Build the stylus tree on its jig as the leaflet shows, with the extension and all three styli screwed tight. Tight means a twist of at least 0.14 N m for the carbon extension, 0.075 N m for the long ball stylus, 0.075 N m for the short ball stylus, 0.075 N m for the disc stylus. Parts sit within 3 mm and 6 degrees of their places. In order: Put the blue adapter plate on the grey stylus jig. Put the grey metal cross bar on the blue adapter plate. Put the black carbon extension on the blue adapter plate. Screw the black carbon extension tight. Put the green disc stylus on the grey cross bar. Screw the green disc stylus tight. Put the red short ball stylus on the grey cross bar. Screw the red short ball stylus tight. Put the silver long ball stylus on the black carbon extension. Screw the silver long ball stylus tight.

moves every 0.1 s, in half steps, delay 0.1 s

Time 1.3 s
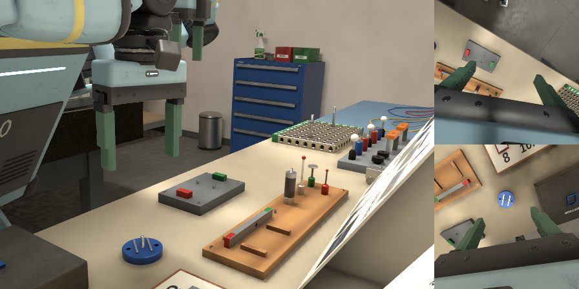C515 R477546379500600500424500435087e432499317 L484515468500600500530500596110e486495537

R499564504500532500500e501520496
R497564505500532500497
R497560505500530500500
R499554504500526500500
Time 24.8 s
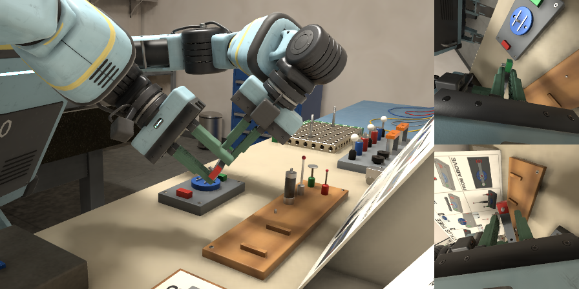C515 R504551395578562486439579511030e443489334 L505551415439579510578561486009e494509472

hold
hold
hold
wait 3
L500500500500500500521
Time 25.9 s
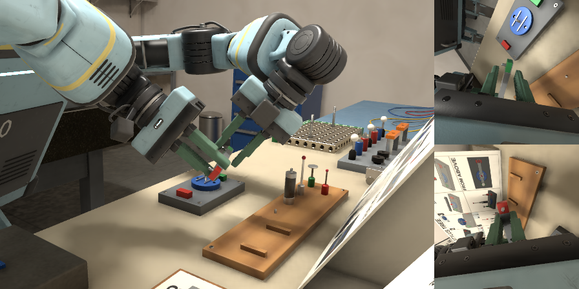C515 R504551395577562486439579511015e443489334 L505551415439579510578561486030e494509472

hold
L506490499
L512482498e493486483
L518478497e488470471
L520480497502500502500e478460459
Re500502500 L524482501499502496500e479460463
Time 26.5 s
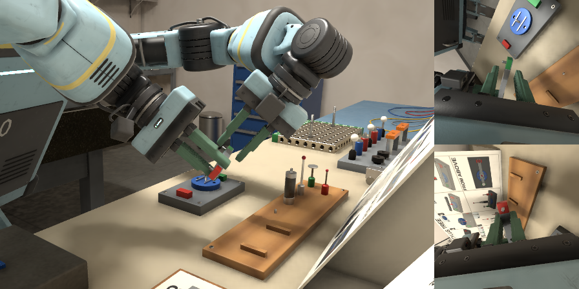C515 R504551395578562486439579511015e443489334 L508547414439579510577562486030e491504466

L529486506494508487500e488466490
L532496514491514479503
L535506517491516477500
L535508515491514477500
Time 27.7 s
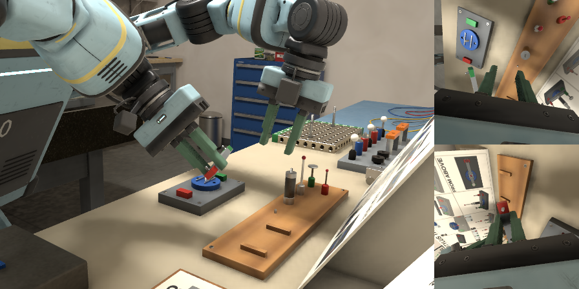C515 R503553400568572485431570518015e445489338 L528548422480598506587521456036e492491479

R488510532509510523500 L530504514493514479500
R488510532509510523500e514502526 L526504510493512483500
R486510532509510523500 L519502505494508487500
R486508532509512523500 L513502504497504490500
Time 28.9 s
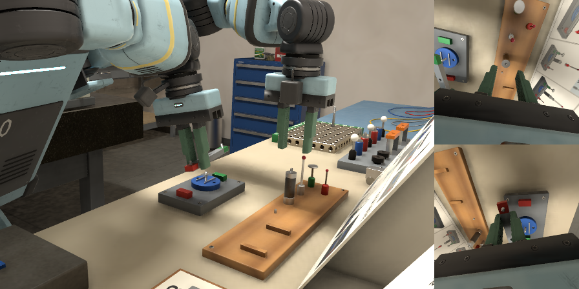C515 R494559422517598494414518548015e455497356 L536549425500600500583500445036e492487488

R486508532509510523500
R488510528507510521500
R492518517506506513500
R497524508
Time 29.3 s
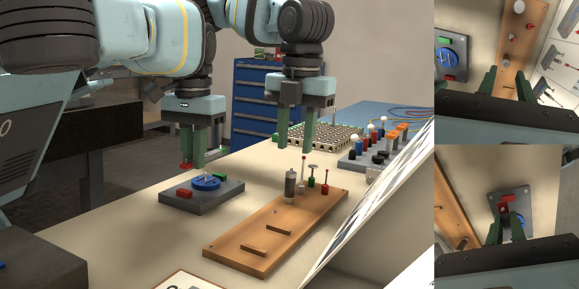C515 R491561429501600499416501555015e457502360 L536549425500600500583500445036e492487488

R498522502 L500500500
R500516500500500500500
hold
hold
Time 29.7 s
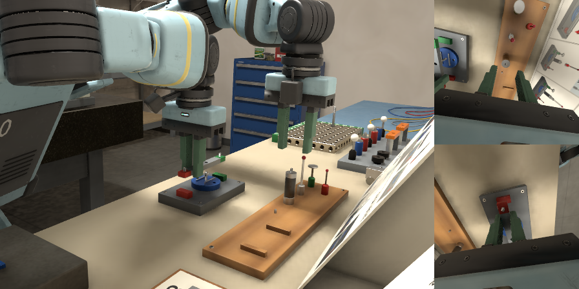C515 R491565429500600500417500555015e458504360 L536549425500600500583500445036e492487488

hold
R500500500
R500502500
R498504500
R498506500
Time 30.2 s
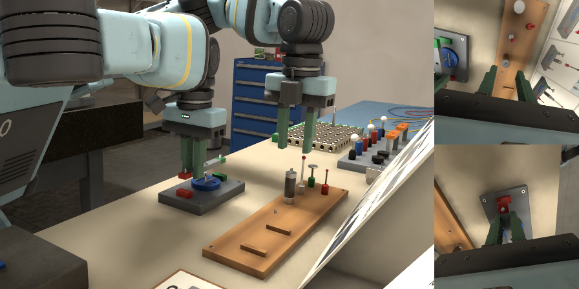C515 R491566429500600500417500555015e458504360 L536550425500600500583500445036e492487488

R500506500500502500500
R500506500
R500506500
R500508500
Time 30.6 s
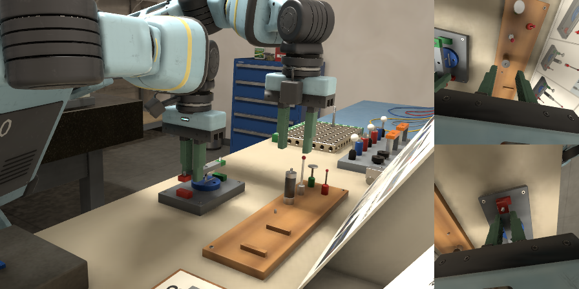C515 R491567429500600500417500556015e458505360 L536550425500600500583500445036e492487488

R500508500
R500506500
R500506500
R500508502
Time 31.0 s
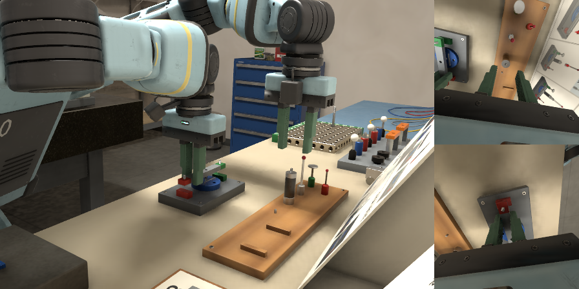C515 R491569429500600500417500556015e458506360 L536549425500600500583500445036e492487488

R500508502
R500506500
R500506500
R500506500
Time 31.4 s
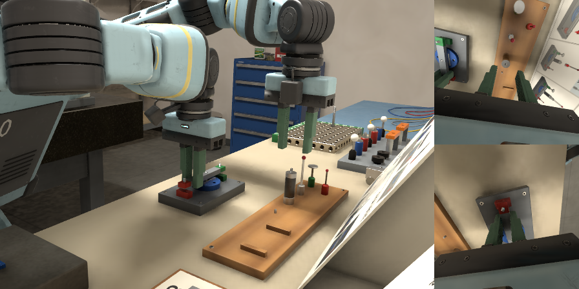C515 R491570429500600500417500556015e458507360 L536549425500600500583500445036e492487488

R500506500
R500506500
R500506500
R500504500
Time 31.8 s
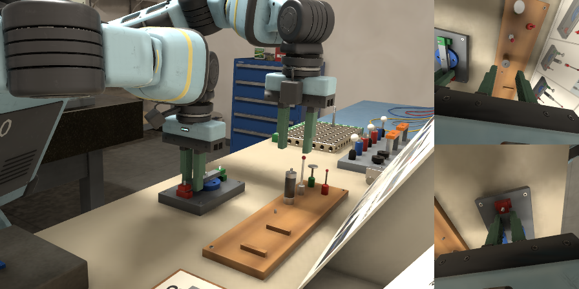C515 R491572429500600500417500556015e458507360 L536549425500600500583500445036e492487488

hold
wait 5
R500504500500500500515
hold
hold
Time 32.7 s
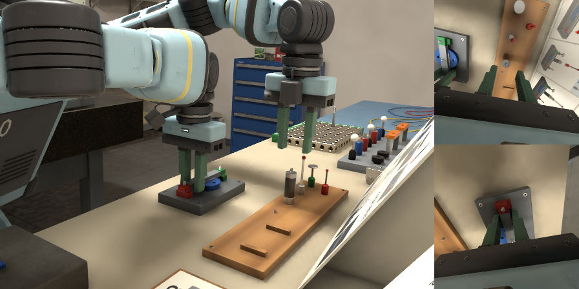C515 R491572429500600500417500556029e458507360 L536550425500600500583500445036e492487488

hold
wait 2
R500484500
R500468500
R500450498e496466499
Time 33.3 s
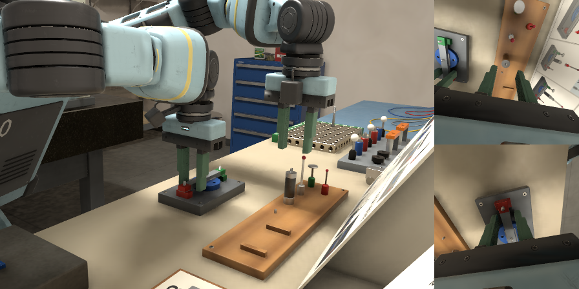C515 R491569429500600500417500556030e458506360 L536549425500600500583500445036e492487488

R499442496500498500503
R496448488500488500500
R495464480500478500500
R492476473500470500500
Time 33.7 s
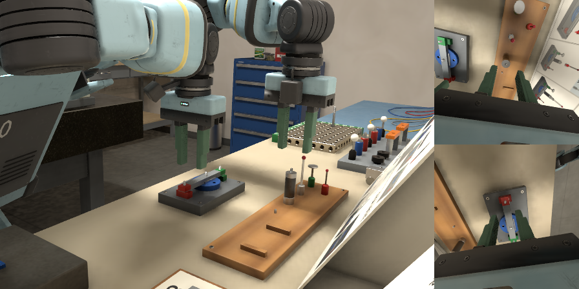C515 R490558427500600500413500549033e456500358 L536549425500600500583500445036e492488488

R490480469500468500505
R489480467500468500500
R492480469500466500500
R492482469498466500500
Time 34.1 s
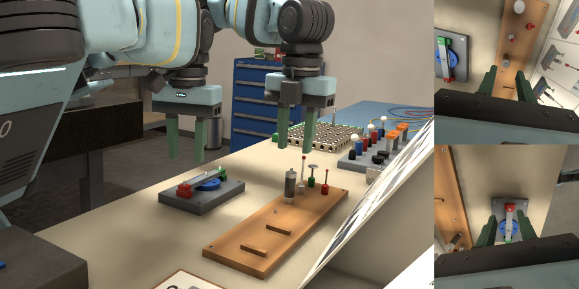C515 R488554420501600501403501526038e454499351 L536549425500600500583500445036e492488488

R492482469498468502505
R492482469500468502500 L500504500
R490482469500466500503 L500510500
R491482467500468500500 L498516500
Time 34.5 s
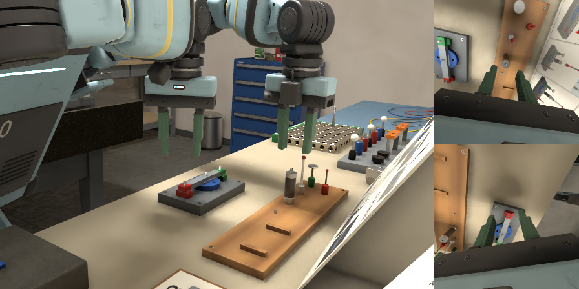C515 R486550413500600500400500501046e451498345 L536550425500600500583500445036e493488488

R492480469500468500500 L498520500
R492480469500468500500 L498522500
R490482469500468500505 L498520500e502504500
R490482469500468500500 L500520500e501502496
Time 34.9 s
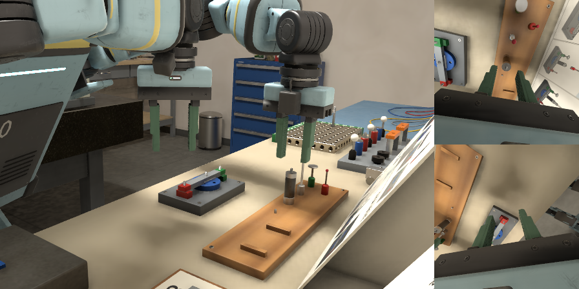C515 R484546407500600500403501477051e448497338 L536555425500600500583500445036e493490488

R490482469500468500503 L500520498
R492482469498468500500 L498522500
R490482469498466502500 L498522500
R490480469500466502500 L500522500
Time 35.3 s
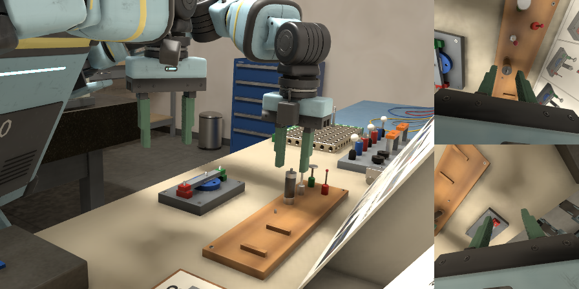C515 R482542400500600500412500453054e445497333 L536559425500600500583500445036e494491488

R490480469500468500505e480494473 L500520500
R492482469500468500500e480490477 L500520500
R492480469500468500503e483496478 L500520500
R490482469500468500500e482502476 L500522500
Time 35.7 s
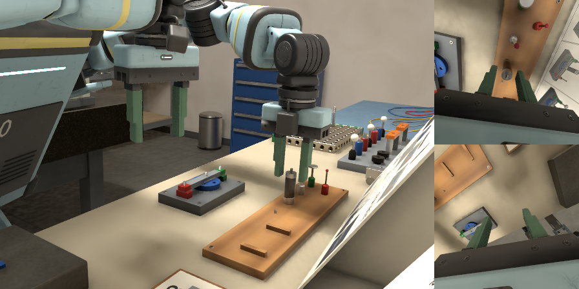C515 R480537393500600500426500433062e441496328 L536564425500600500583500445036e494493488

R489482467500468500500 L500520498
R491480467500468500500 L500520500
R492480471500468500505 L500520500
R490482469498466500500e479486483 L500522500
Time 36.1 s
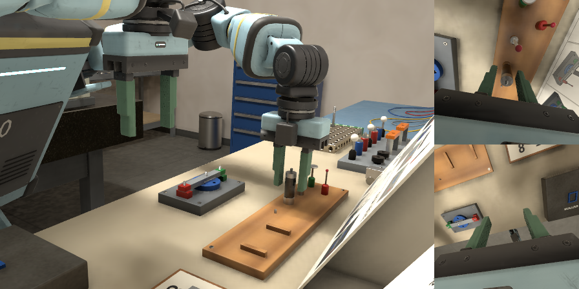C515 R477533387500600501444501417067e437496323 L536568425500600500583500445036e495496488

R490482471498468500500e473474482 L500522500
R492482473500472500500e475482481 L500518500
R492484475500474500503 L500516500500502500497
R493488481500480500500 L500512500500502500497
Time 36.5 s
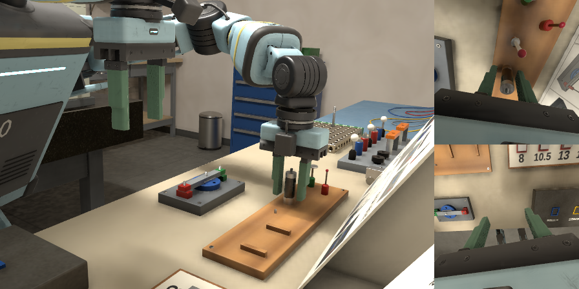C515 R475530381500600500464500407070e432493319 L536572425500600500583500444034e496498487

R496492486500486500500 L500510500
hold
hold
hold
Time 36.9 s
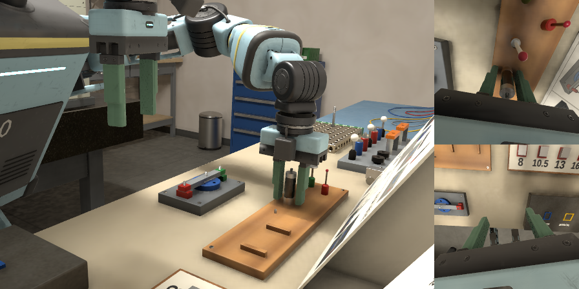C515 R475529379500600500470500405070e431493318 L536574425500600500583500444033e496499487

R500500500
L500500500
hold
hold
L500500500500500500467
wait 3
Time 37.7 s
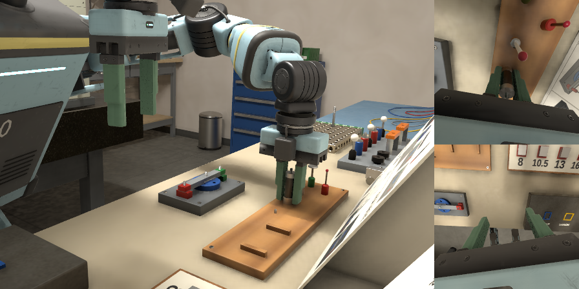C515 R475528379500600500470500405070e431493318 L536574425500600500583500444019e496499487

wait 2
L500490500
L500478500
L500462500e494478503
L498454500e494474501
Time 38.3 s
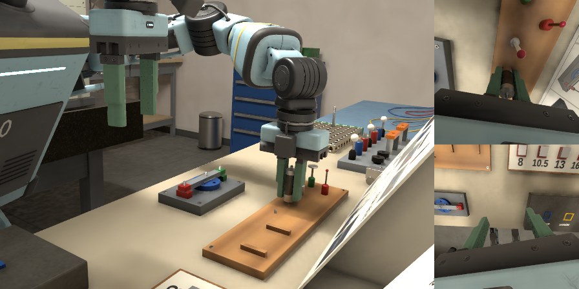C515 R475528379500600500470500405070e431493318 L536572425500600500583500444019e495498488

L496454503e494474503
L491462505e495478509
L475474510e495476521
L462486514e494476531
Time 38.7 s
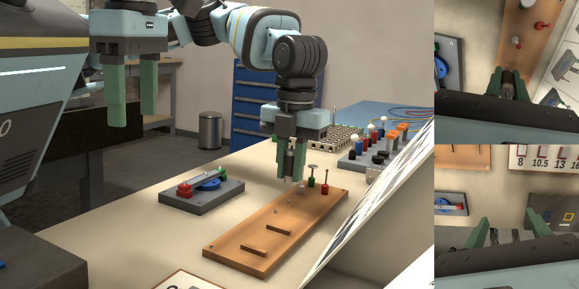C515 R475529379500600500470500405070e431493318 L534562425500600500583500444019e494491490

L456494516e493476533
L452498517500500502500e492478531
L452498517
L454498517
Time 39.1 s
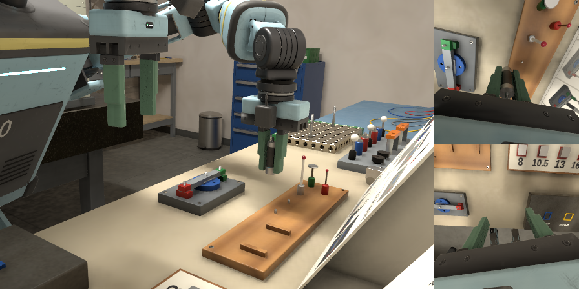C515 R475528379500600500470500405070e431493318 L524560429500600500583500444019e492486498

L452498517
L452498517
L452498517
L452498517
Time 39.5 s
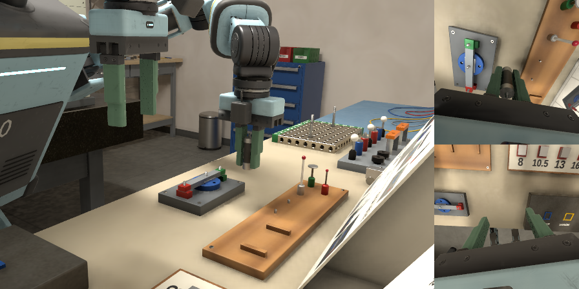C515 R475528379500600500470500405070e431493318 L515560432500600500583500444019e491484502

L452498517e496500529
L452498517
L452498517
L456498514
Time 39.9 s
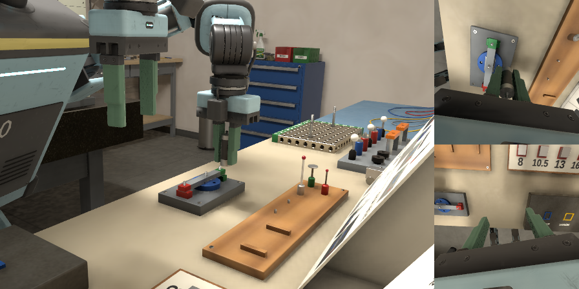C515 R475529379500600500470500405070e431494318 L504560437500600500583500444019e490482510

L465508511
L477514507
L488518504
L498518500
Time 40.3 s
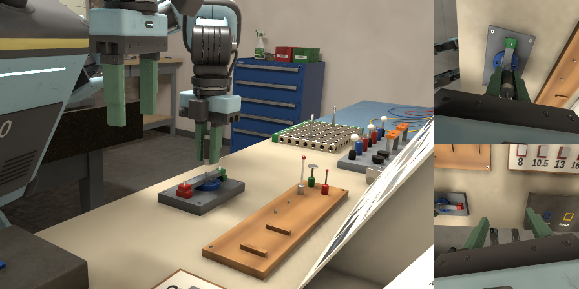C515 R475528379500600500470500405070e431494318 L497562439500600500583500444019e490482512

L500512500
hold
L500500500
hold
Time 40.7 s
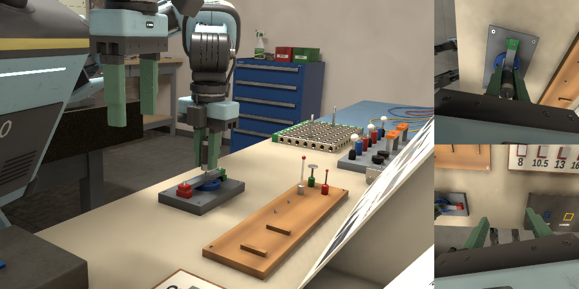C515 R475528379500600500470500405070e431494318 L497564439500600500583500444019e490483511

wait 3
L500502500
hold
L500502498
L500502498
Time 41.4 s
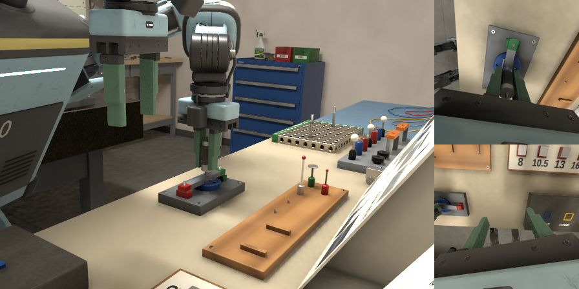C515 R475528379500600500470500405070e431494318 L497564439500600500583500444019e490483511

hold
L500502500
L500502500
L500502500
L500502500
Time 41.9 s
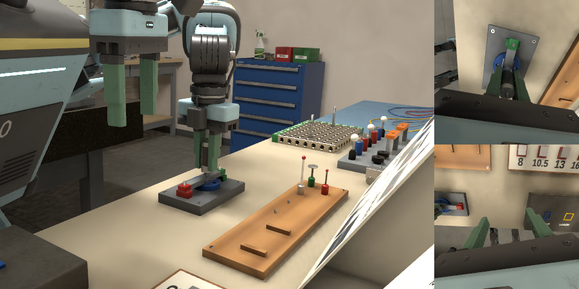C515 R475528379500600500470500405070e431494318 L497565439500600500583500444019e490484511

L500502500
L500502500
L500502500
L500502500
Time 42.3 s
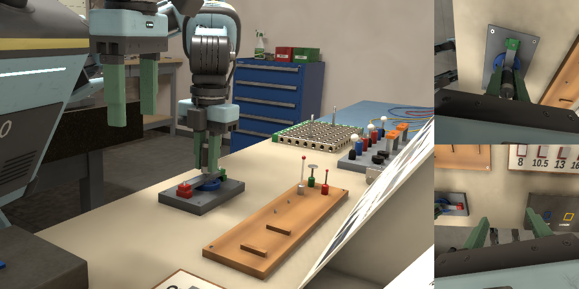C515 R475528379500600500470500405070e431494318 L497565439500600500583500444019e490484511

L500502500
L500502500
L500502500
L500502500
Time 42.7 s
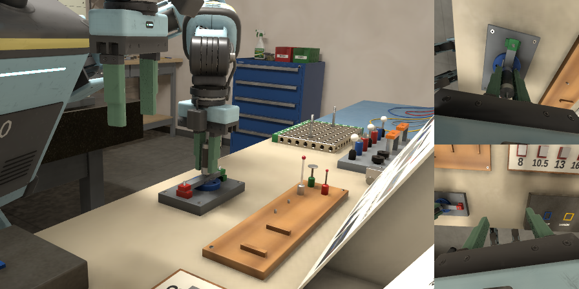C515 R475528379500600500470500405070e431494318 L497566439500600500583500444019e491484511

L500502500
L500502500
L500502500
L500502500
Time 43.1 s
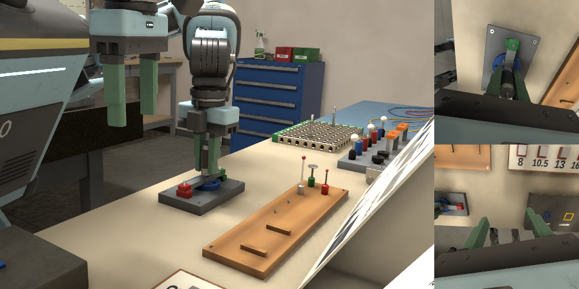C515 R475528379500600500470500405070e431494318 L497566439500600500583500444019e491485511

L500502500e498492498
hold
L500504500
hold
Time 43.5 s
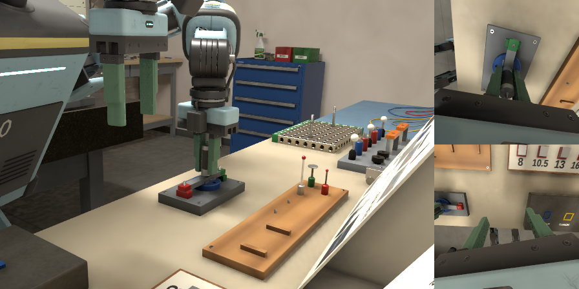C515 R475528379501600500470500405070e431493318 L497566439500600500583500444019e490483510

L500500500
hold
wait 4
L500500500500500500506
hold
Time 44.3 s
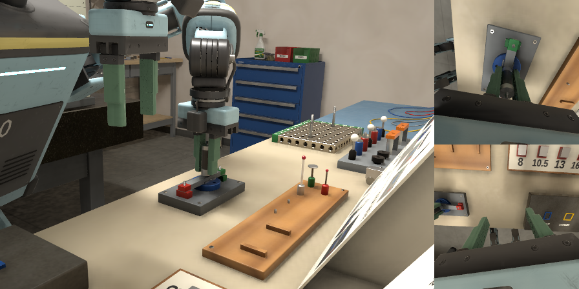C515 R475528379500600500470500405070e431493318 L497566439500600500583500444019e490484510

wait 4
L500500500500502500500
L500500500500514500500
L500500500500526500500
L500500500500532500500
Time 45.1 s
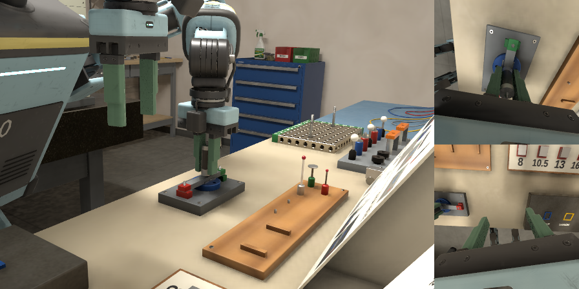C515 R475528379500600500470500405070e431493318 L497566439500600500580500440019e491484510

L500500500500532500500
L500500500500530500500
L500500500500530500500
L500500500500532500500
